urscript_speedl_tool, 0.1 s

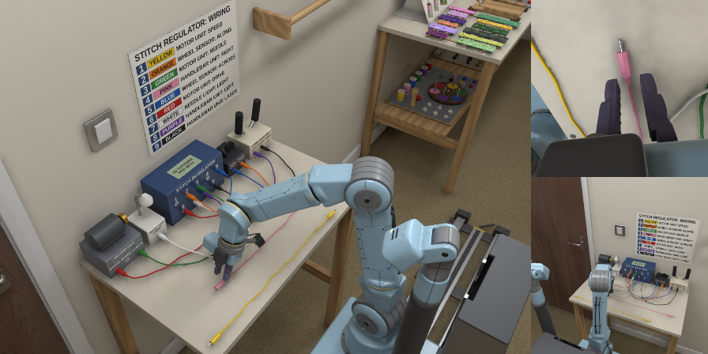R -113 1046 774, -21 95 -24, -75 0 66, 20. Base. Camera 1939, 0 67 74, 100 1 0

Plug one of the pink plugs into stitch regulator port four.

speedl(in_tool([-0.005, -0.001, 0.022, 0.00, 0.00, 0.00]), a=5)
rq_move(185)
set_base([0.000, 0.000, 0.00])
